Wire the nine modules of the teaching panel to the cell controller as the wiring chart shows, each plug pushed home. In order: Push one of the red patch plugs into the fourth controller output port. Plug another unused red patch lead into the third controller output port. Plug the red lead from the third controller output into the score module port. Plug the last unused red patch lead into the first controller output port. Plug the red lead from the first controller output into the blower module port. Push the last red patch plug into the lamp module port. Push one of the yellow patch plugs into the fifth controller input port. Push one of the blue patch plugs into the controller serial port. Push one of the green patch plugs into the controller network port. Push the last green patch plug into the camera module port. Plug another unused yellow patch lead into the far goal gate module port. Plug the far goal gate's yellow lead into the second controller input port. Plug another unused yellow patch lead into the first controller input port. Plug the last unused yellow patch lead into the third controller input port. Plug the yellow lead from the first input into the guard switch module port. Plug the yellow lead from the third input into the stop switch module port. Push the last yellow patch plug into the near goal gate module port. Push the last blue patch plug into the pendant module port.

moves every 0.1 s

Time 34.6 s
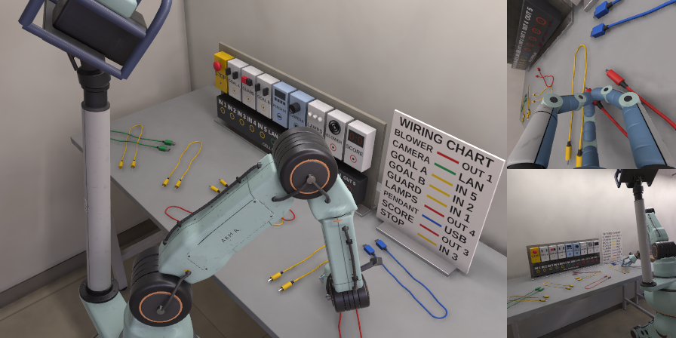C536 R557750488506558582496582443002t500495641i510501643m489502643e525632439

R500488500
R500489500
R500493500i480496488
Rt500503498m520496488
hold
hold
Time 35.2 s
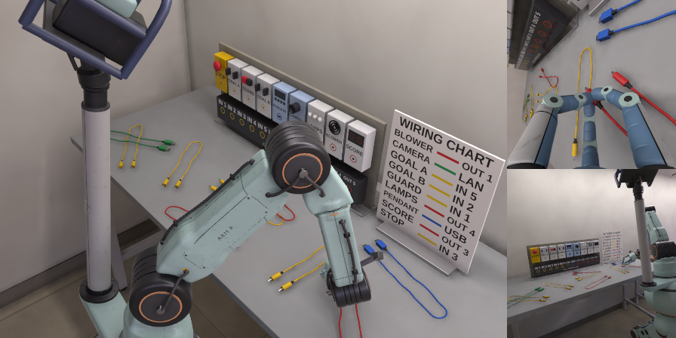C536 R557746488506558582496582443002t500495641i510502643m489502643e522629439

R500498504498499501500
R499496509496499502500i480497488
R498493514493500502500t500503499
R498491518491501503500m520497488
R497490521489501503500
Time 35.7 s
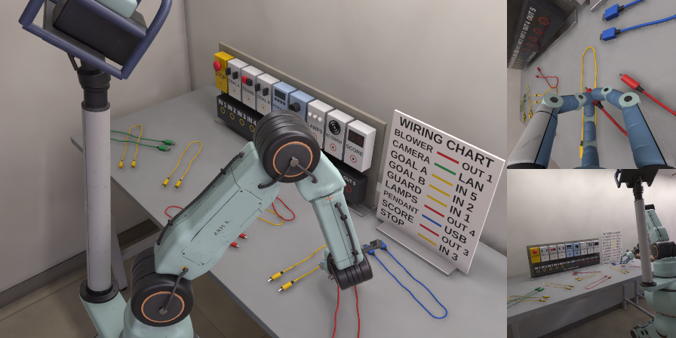C536 R556743493504565576493576435002t500495641i510502643m489502643e516624443

R496489523488502503500
R496489525488505502500t500502499m520497489
R496490527489506500500t500501499i481497489m519498489
R495491528490507499500i482498490m519498490
R495491529490508499500t500499500m518498490
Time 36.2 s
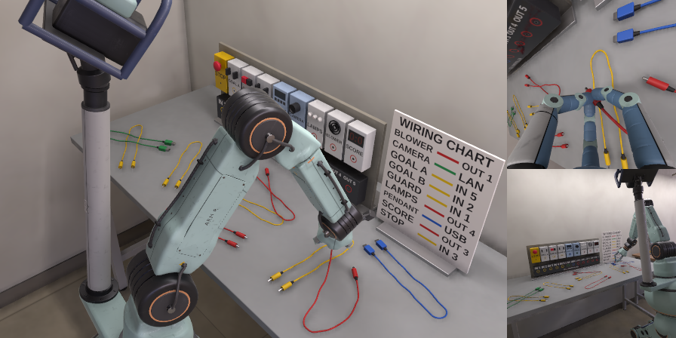C536 R554739507508580560485560421002t500495641i510502643m489503643e503617449

R496492529492510498500t500501500
R496493528494511497500i481497489m519497489
R495494527496511496500t500504498i480497488m520497489
R495495526497511496500
R495497526499512496500t500502498i481497489m519498489
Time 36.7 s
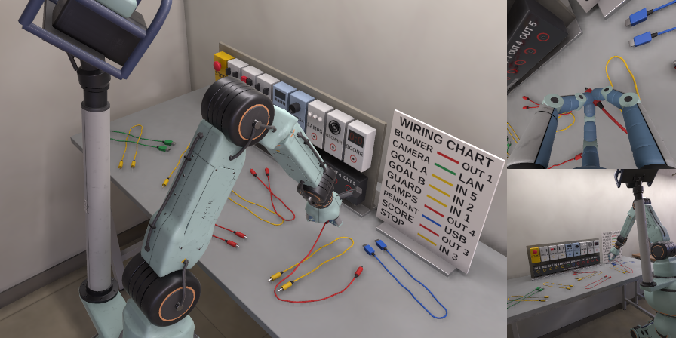C536 R552735522523585547472552420001t500495641i510502643m489503644e495615455

R495499526501512496500t500501499i482498490m518498490
R496499521501510496500
R498499511t500503498i481497489m519497489
Ri480496488m520497488
Rt500504498
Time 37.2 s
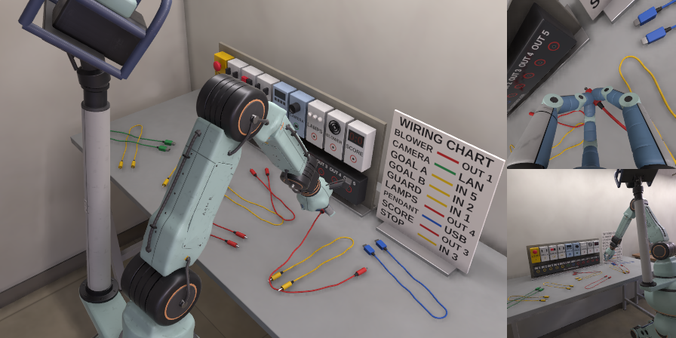C536 R550735530534583544464554424001t500495640i510502644m489503643e493616460

hold
Rm520496488
R501500500500501499500t500502499
R504498501497502495500m520497489
R506496503496503490500m519497489
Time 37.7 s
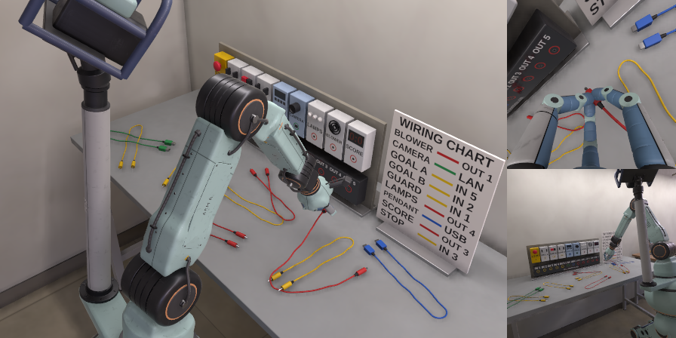C536 R552734530539582541465555424001t500496640i510502644m489503644e493616460

R501496510499506492500i481497489
R497497517503508495500t500501499
R495499520505509497500m519498490
R495500520506508497500t500502499i482497489
R495502520507508497500m519497489
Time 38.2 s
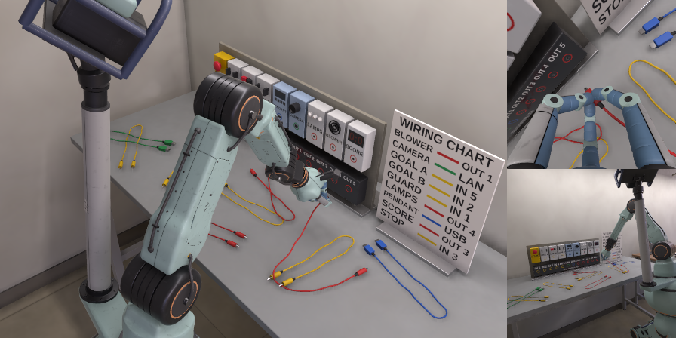C536 R550733540552576540460563433001t500496640i510502644m489503644e491618466

R496503519508508498500t500503498i480496488
R496504518509507498500
R496505518509506498500i481496488
R496506517509506499500t500502499i481496489
R497508516509505500500i480496488
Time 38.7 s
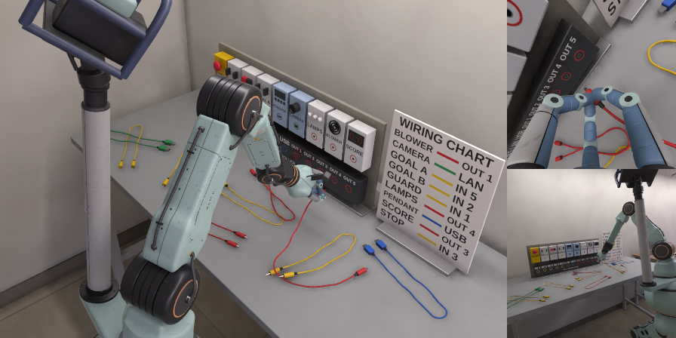C536 R549736549559568544454573450001t500496640i510502644m490503644e491623474

R497508517510505500500
R499507518510505499500t500503498
R506505517506503499500
R512503516503501500500
R516500515t500502499
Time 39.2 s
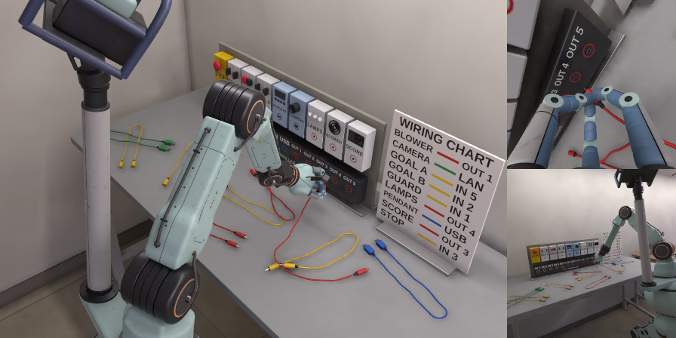C536 R552739559562562548451578462001t500496640i510502644m490503644e493629481

R516499512i484494490m516494490
R510499507i483494490
hold
hold
Ri484495490
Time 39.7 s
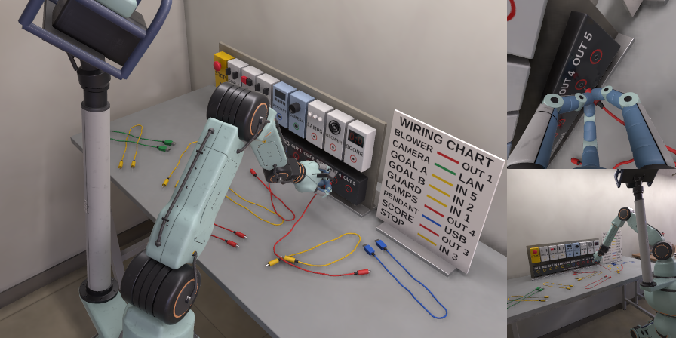C536 R555738561562562548451579462001t500496640i510502644m489502643e495631482

hold
Rm516495491
R500500501i484496491m515495491
hold
R501499502500501501500t500502499
R501499502499501501500m515496491
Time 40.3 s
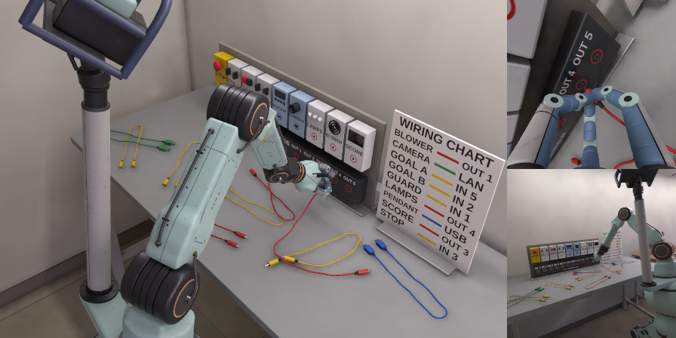C536 R555738562562562548451578462001t500496640i510502644m490502643e495631482

R501499503499501501500i485496491
R501499503499501502500
R501499503499501502500
R502499502499501501500m515496492
R501500502499501501500
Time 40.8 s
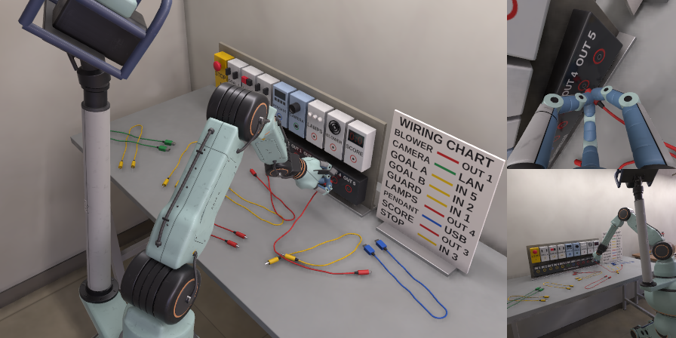C536 R556738563561565546448576461001t500496640i510502643m490502643e495632483

R501500502
hold
Rt500501499m514497492
Ri486497492
hold
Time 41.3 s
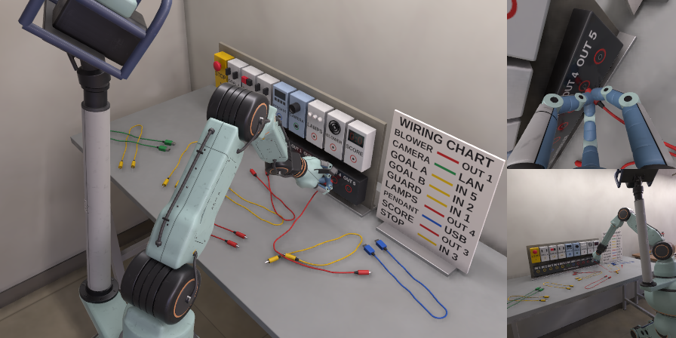C536 R556738564561565545447576461001t500495640i510502643m490502643e495632483

Rt500502499i485497492
Rt500504498i483495490m517495490
Rt500505498i483494490m517494490
hold
R501501500
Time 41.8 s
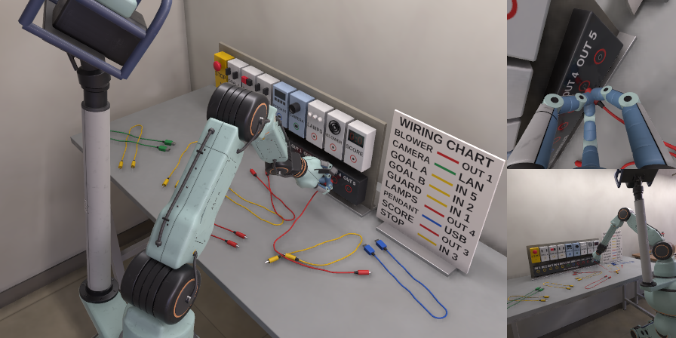C536 R556738564561565545447576461000t500496641i510501643m490502644e495632483

R502503501t500503499i484495491m516495491
Rt500502499i486496492m514496492
Rt500501500i487497494m512497494
Rt500499501i489498495m510498495
Rt500498501i490499496m509498496
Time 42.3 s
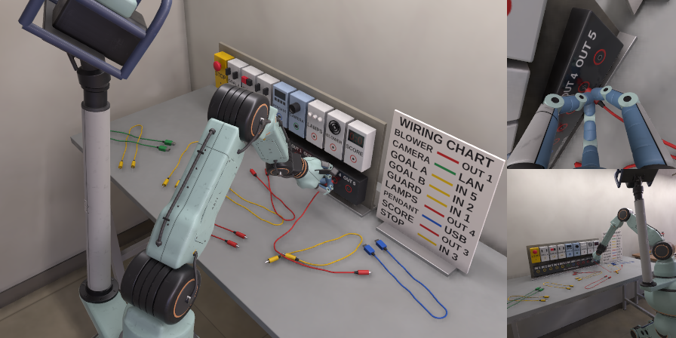C536 R557739564561565545447576461001t500495641i510501644m490502644e495632483

Rt500497502i493500497m507500497
Rt500497502i494501498m505500498
Rt500492505i503506503m498505503
Ri503507503m497506503
Ri503507503m497506503
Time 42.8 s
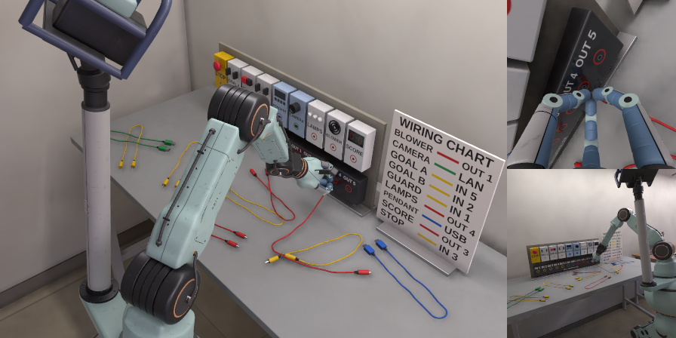C536 R557739564561565545447576461008t500488646i511506646m489506646e495632483

Ri501502501m498502501
Rt500499500
Rm500499500
Rt500499500i501499500
R499501499t500499500m499500500
R497503497500499500500t500497500i502501500m498501500
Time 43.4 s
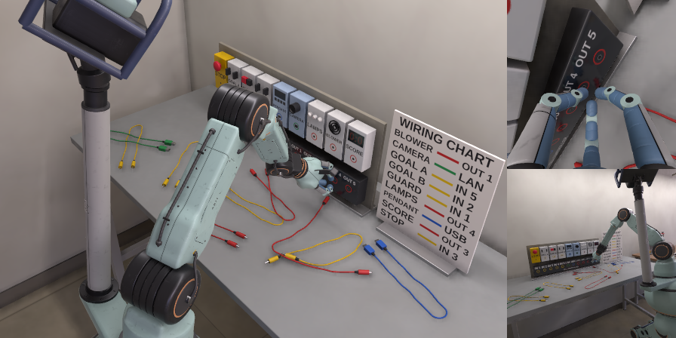C536 R557739564561565545447576461013t500486647i513508647m487508647e495632483

R495504495501497499500
R494506494501496498500t500496500i503502500m496502500
R494508495501495498500
R495509496502495498500t500497500i503502500m497502500
R498509497502494498500t500498500
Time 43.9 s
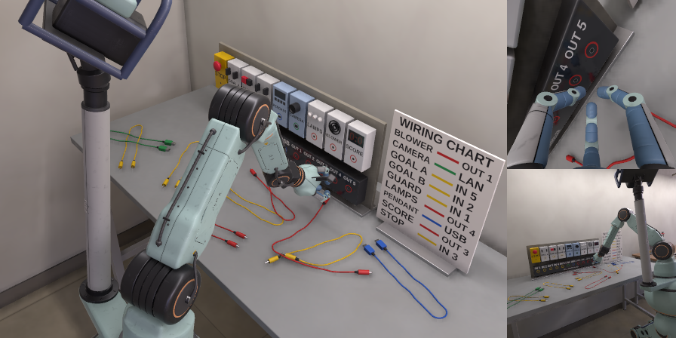C536 R554742561559562551453578459022t500481647i516510647m484510647e496633483

R500510499502494499500t500497500i503501500m498501500
R502510500502494498500
R501510501502494498500t500498500i502501500m498501500
R501508501502495499500
R502507500502495499500t500499500i501501500
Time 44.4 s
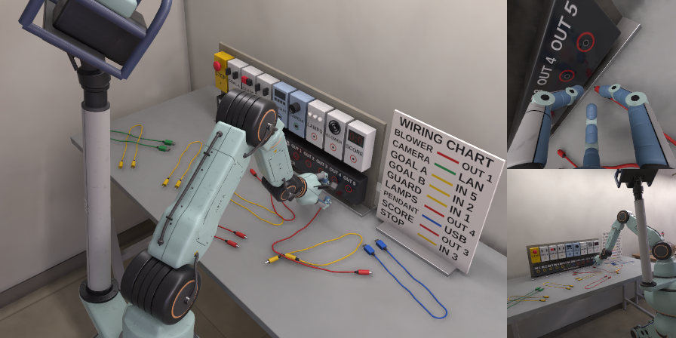C536 R554747562555559559460581457028t500478647i519511647m481511647e500636484

R501505500501496499500
R500503501501498499500
hold
R500501500
hold
hold
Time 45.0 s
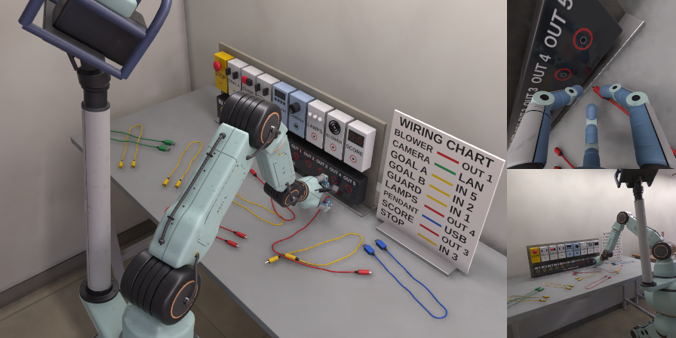C536 R554749562554557562462582457029t500477647i520511647m481511647e501638485

R501501501
R501502502
R502503502
R503504502t500501500
R503505502
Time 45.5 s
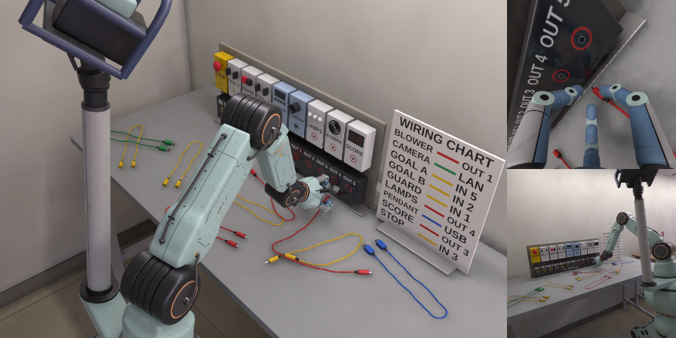C536 R555750563554557562462582457029t500477647i520511647m481511647e502639485

R503506503499499500500i499499500
R503506503
R502506502t500501500i498499499m502498499
R501505501m501499500
R501505501i498499499m502499499
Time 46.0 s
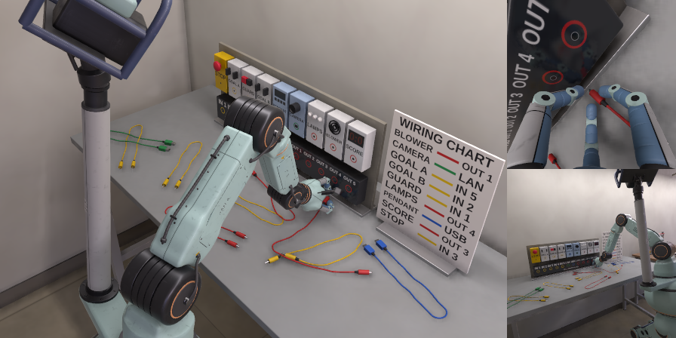C536 R556753564553558562463582456026t500479647i518510646m482510647e503642487

R501504501t500501500i499500500
R501503501m501500500
hold
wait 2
R500502499t500502499i499500500m502500500
R499502499t500505498i495498498m506498498
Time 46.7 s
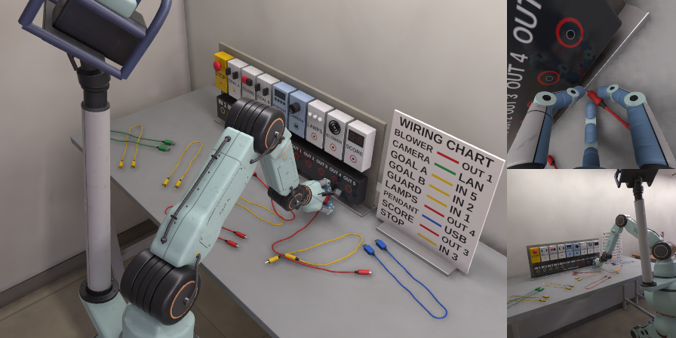C536 R557754564553558562463582456021t500481646i516508646m484508646e503643487

Rt500506498i494498498m507498497
Ri494498498
Rt500503499m504499498
Rm504499499
hold
hold
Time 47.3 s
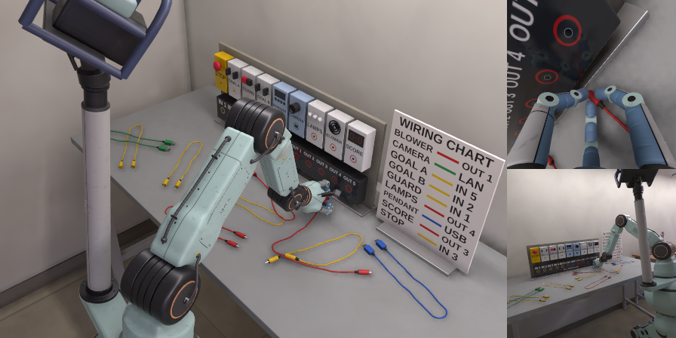C536 R556755564553558562463582456012t500486644i513507645m487506645e503643488

hold
hold
hold
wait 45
R500498499
R499495499
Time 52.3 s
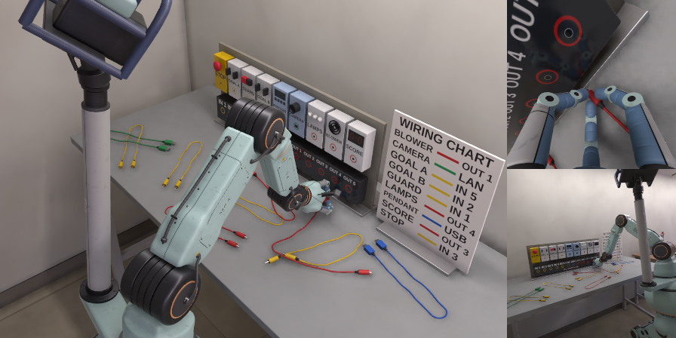C536 R556755564553558562463582456012t500487644i513507645m488506645e503642487

R498491498
R497489498500501500500
R497488497500503500500
R496487497500505500500
R496487498500507500500
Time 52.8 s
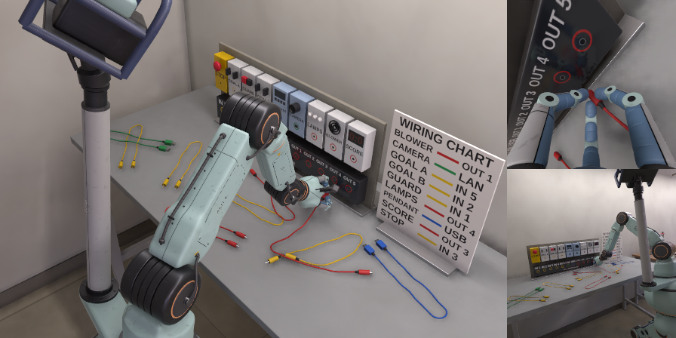C536 R555749563556558560461582458012t500487644i513507645m488506645e500638485

R496488498499507500500
R497488497499508501500
R497488497500508501500
R497489498500508500500
R497488498499508500500
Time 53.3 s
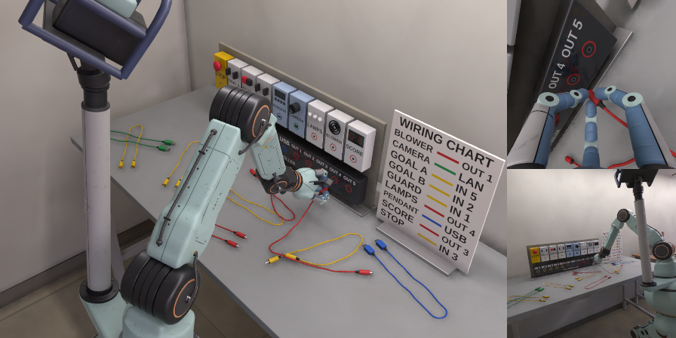C536 R553742561563558551455581463012t500487644i513507645m488506645e495633484

R497488498499507501500
R498489499500507501500
R502493502500505500500
R506497505500503500500
R507499505
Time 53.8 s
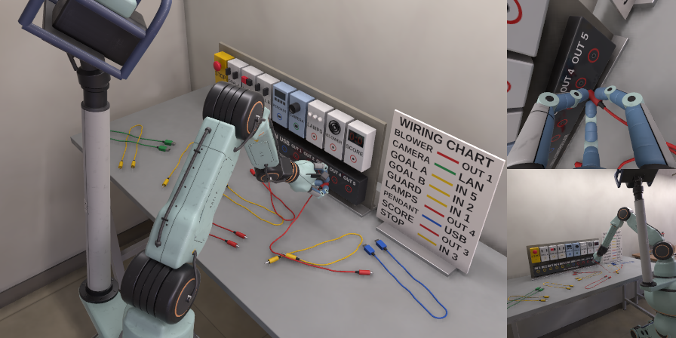C536 R554737561567559544450581468012t500487644i513507645m488506645e493632484

R504499504
R502499502
hold
hold
hold
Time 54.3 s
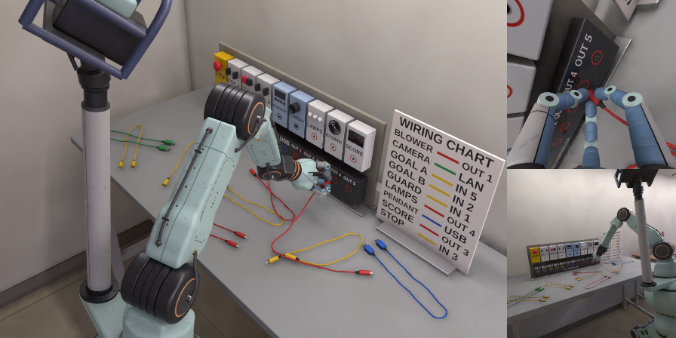C536 R555737562568559544450581468012t500487644i513507645m488506645e493632484

hold
hold
hold
R502502502
R505504504
R505503504
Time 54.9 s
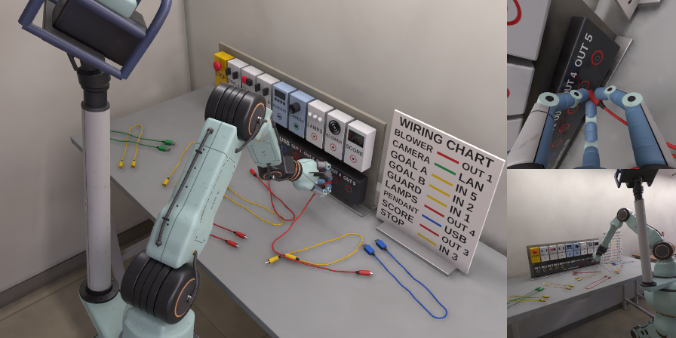C536 R556738563568559544450581468012t500487644i513507645m488506645e494633485

R504501504
hold
hold
hold
hold
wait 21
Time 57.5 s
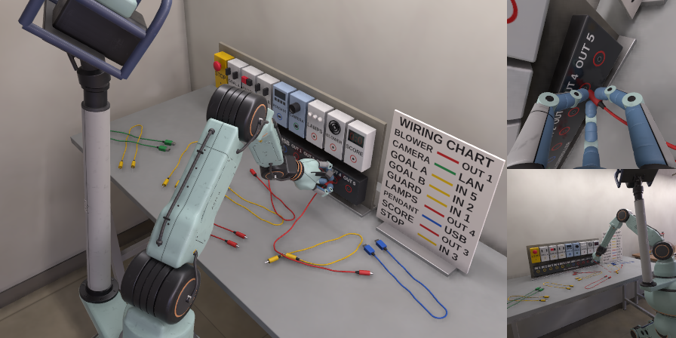C536 R557738564568559544450581468012t500487644i513507645m488506645e494634485

R502499501
R503499502
R503500502
R503500503
R503500503
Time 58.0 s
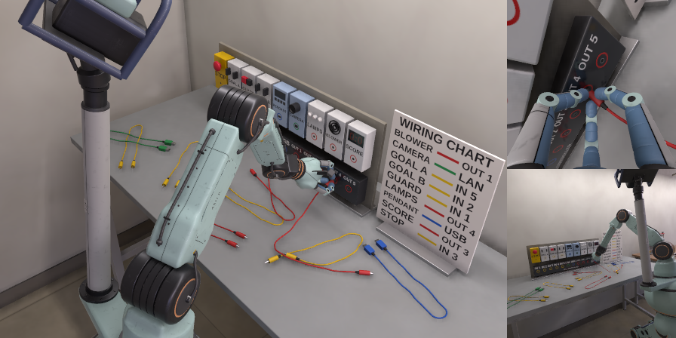C536 R558738565568559544450581468011t500487644i513507645m488507645e495634486

R503500502t500501500i496498498m503498498
hold
Rt500501500i498499499m502499499
hold
Rt500500502i502501503m498501503
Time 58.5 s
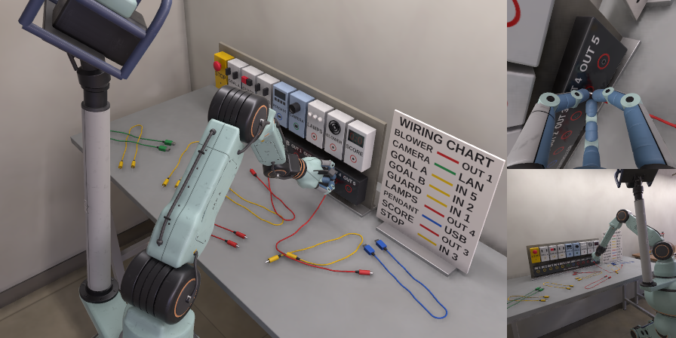C536 R559738565568559544450581468006t500488644i509505643m492505643e495635486

hold
Ri501501503m498501503
Rt500501500i499500500m502499500
Rt500505498i494497497m506496497
Rt500501500i499500500m500500501
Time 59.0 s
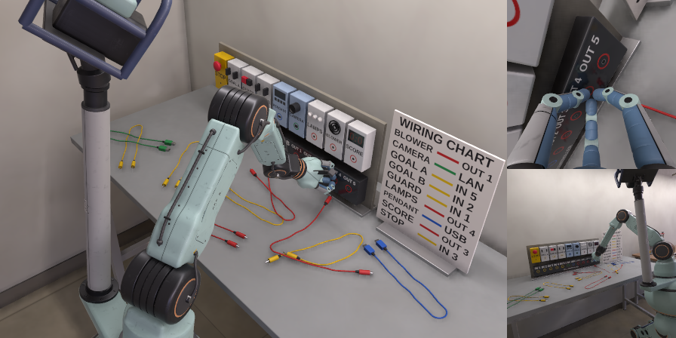C536 R559738565568559544450581468003t500490645i509505645m492504645e495635486

Rt500501499i498499499m501499499
Rt500502499i496498498m504498498
Rt500498501i502501501m498501501
Rt500498502
Rt500497502i504502502m496503502
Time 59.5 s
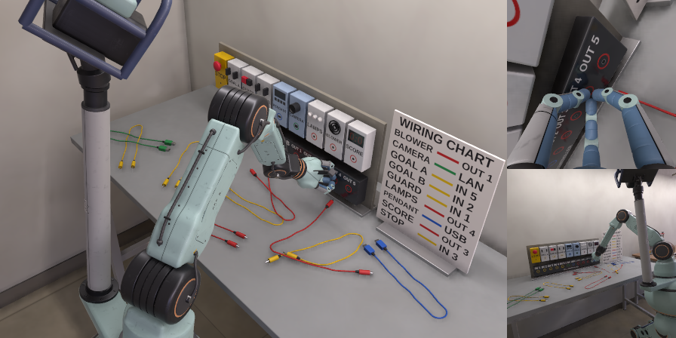C536 R559738565568559544450581468006t500488646i509505646m491505646e495635486

R499500499499499500500t500498501
R497501496499497500500t500497500i503502501m497502500
R496501491500495500500t500496500i504502501m496502500
R495501488500494501500t500498500i502501501m498501500
R493502486500493501500t500492500i507504500m493504500
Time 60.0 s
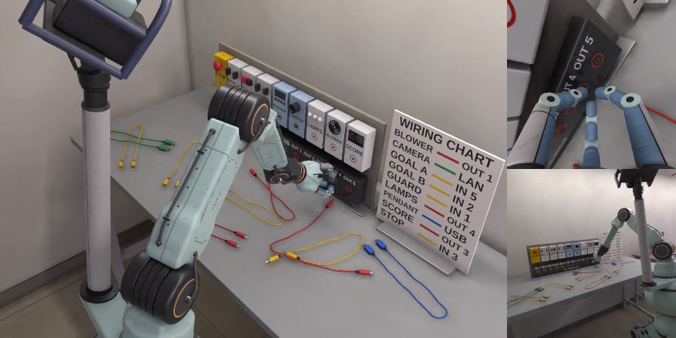C536 R557739561564560549452580464015t500484647i513507647m487508646e495632483

R491503484499491500500t500498500i502501500m498501500
R491503483499491500500t500487500i512507500m488507500
R492503483500491501500t500494500i505503500m495503500
R493502486500492501500t500487500i511507500m489507500
R494501488499493501500t500491500i508505500m492504500
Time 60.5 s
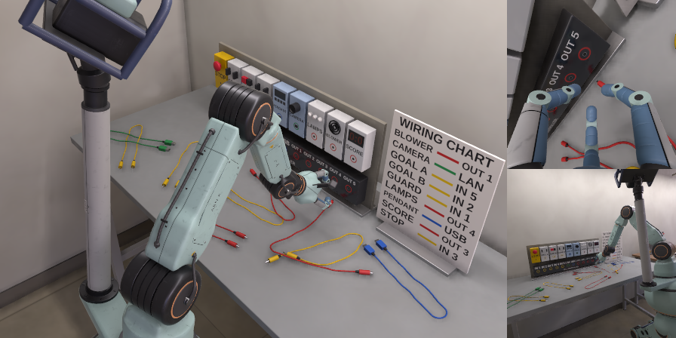C536 R552740553555561558458579456040t500471647i524514647m476514646e497628477

R494501492499495501500t500489500i511506500m489506500
R496501494500496501500t500481500i518510500m482510500
R498501496t500481500i518510500m482510500
hold
hold
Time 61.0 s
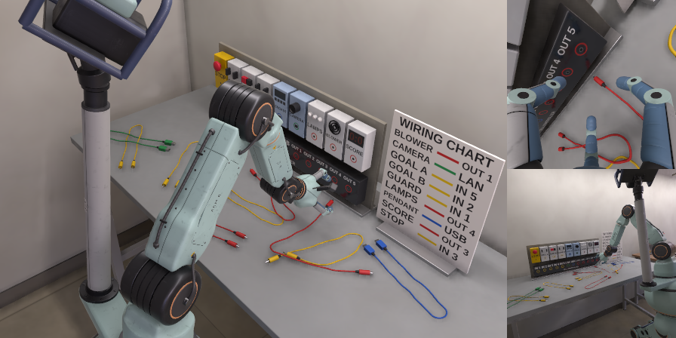C536 R550740551551561560460579454087t500448647i544525647m456525647e497627475

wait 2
Rt500497500i502502500m498502500
Rt500489502i509506502m491506502
Rt500481502i518511502m482511502
Rt500478500i522512499m478512500
Rt500483499i517509498m483509498
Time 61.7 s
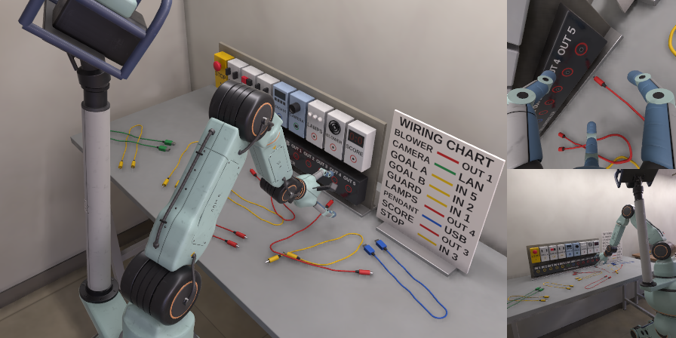C536 R550740551551561560460579454127t500429649i562536649m438536649e497627475

Rt500489498m491505498
Rt500493498
hold
Rt500501500i498499500m502499500
R500501501t500514500i489494500m510494500
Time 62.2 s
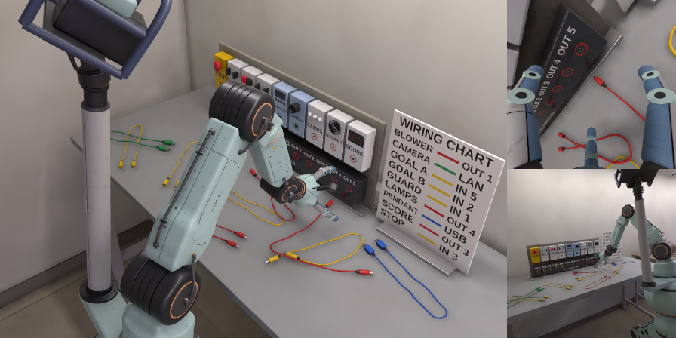C536 R550740551551561560460579454142t500417646i571541647m429541647e497627475

R501502502m510494500
R502503502t500511500i491495500m509495500
R503504503t500506499i491495499m509495499
R503505503t500505500i491495500m509495500
R503505503t500505500i490495500m510495500
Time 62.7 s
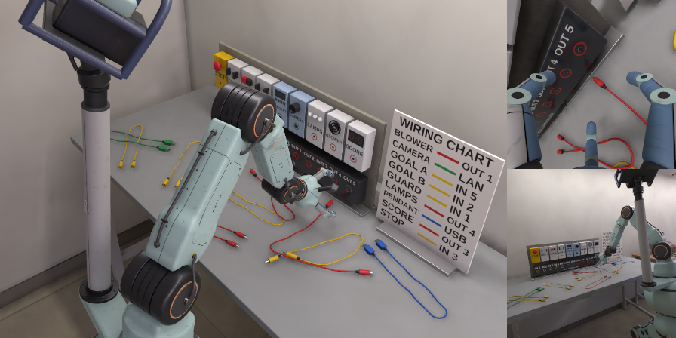C536 R551742552551562560460579453113t500434647i555532647m445532647e498628477

R504505503t500506500i490494500m510494500
R504506504499500500500t500507500i490494500m510494500
R503506504t500508500i490494500m510494500
R503505504t500508500i490494498m510494498
R504505503t500508500i490494494m510494494
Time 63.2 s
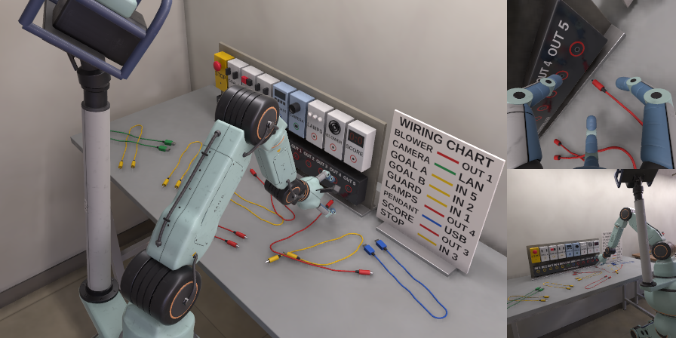C536 R553745554551562559460578453084t500445647i541524646m459524646e500631479

R503505502t500508500i490494490m510494490
R502503502t500508500i489494488m511494488
R501502502t500512494i490494491m510494491
R501501501t500512491i490495495m510495495
Rt500512488i491495498m509495498
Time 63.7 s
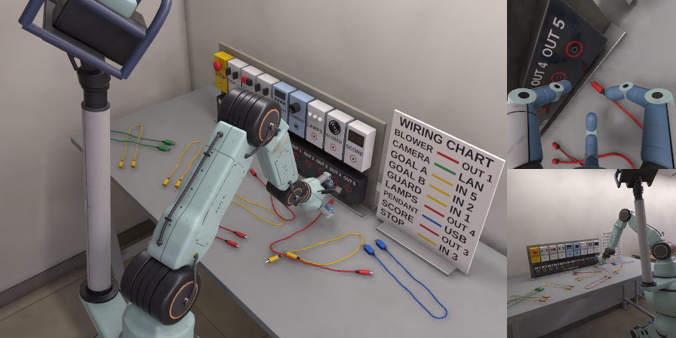C536 R554747555551562559460578453049t500460642i525514633m475514633e501633480

Rt500512491i495497500m505497500
Rt500509494i496497500m504497500
Rt500507498i497498500m503498500
Rt500505499
Rt500505500
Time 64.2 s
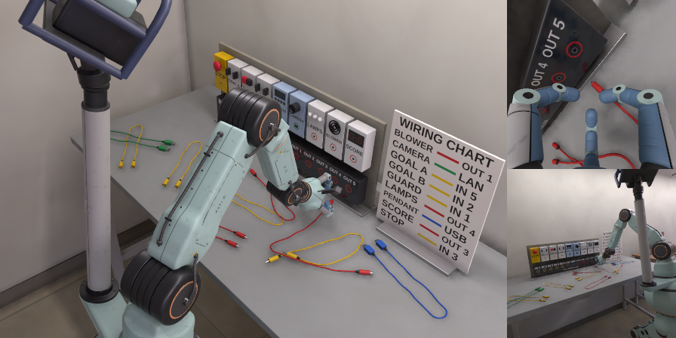C536 R554747555551562559460578453029t500474633i518510633m482510633e501633480

Rt500506500
R498499499t500496500i508504500m492505500
R494495495t500494500
R490492492t500490500i510506500m491506500
R490491492t500491505i511507507m489506507
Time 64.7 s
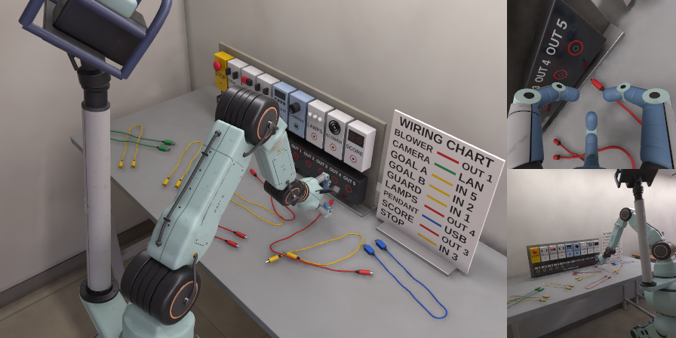C536 R552745553551562559460578453041t500471633i525514633m475514633e499631478

R492493494t500491507
R496496497
Rt500496503m498501502
Rt500497502
Rt500499500
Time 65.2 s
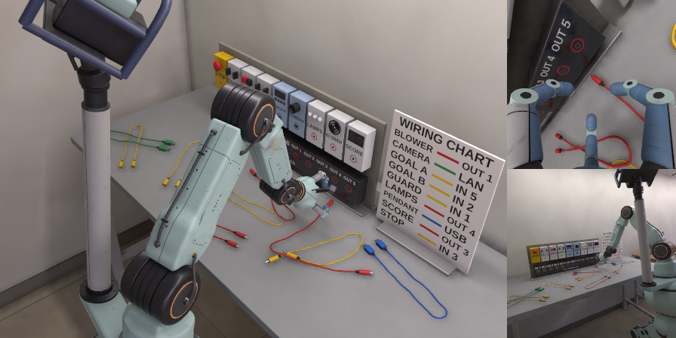C536 R550743552551562559460578453061t500462640i533519640m467519640e498628477

Ri501501501m499501501
Rt500490504i509505505m491505505
Rt500474509i522513509m478513509
Rt500464507i532518507m468519507
Rt500469502i529517502m471517502
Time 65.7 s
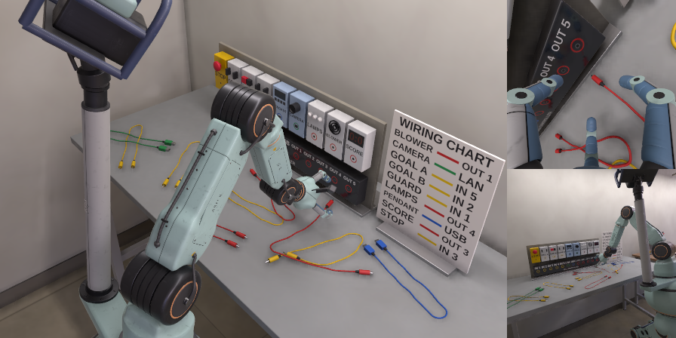C536 R550743552551562559460578453107t500438649i553531648m447530648e498628477

Rt500481498
Rt500491498m492504498
Rt500495499
hold
Rt500499500
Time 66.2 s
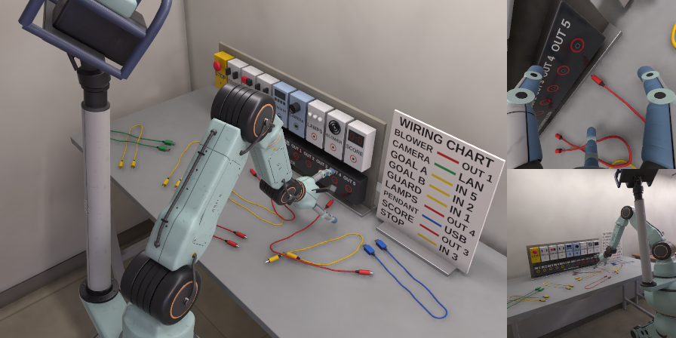C536 R550743552551562559460578453142t500417646i570541647m429541647e498628477

R501501500t500512501i491495500m509495500
R502502501501499499500t500513500i490494500m510494500
R504503502t500512500m509495500
R504504503501500499500t500508499i492495499m509495499
R504504503501500499500t500506500i491495500m509495500
